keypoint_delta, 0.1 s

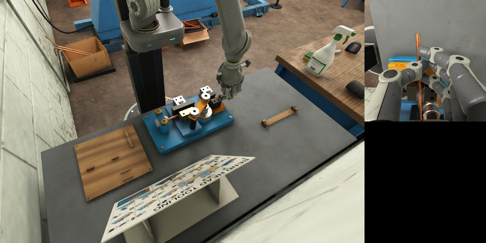R 226 636 635, 9 99 5, 45 0 -89, 0, tips 0 -4 172, 30 -6 172, 0 12 178, -30 -2 173. Base. Camera 729, 2 81 59, 100 -2 0

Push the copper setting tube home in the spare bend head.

Rt500501498i500512504m500494497r500510503 B500500500
